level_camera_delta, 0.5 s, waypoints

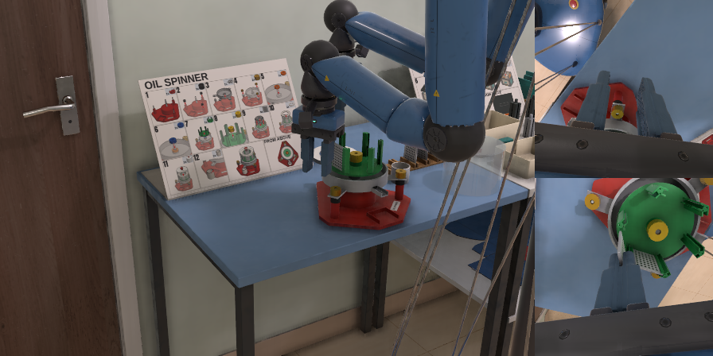R 159 530 1513, 0 100 0, 86 0 -51, 2. L 98 566 1290, 0 100 0, -86 0 51, 32. Base. Camera 749, 0 42 91, 100 1 0

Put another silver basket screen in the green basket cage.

R501515500500499500498 L500500500 B500500500
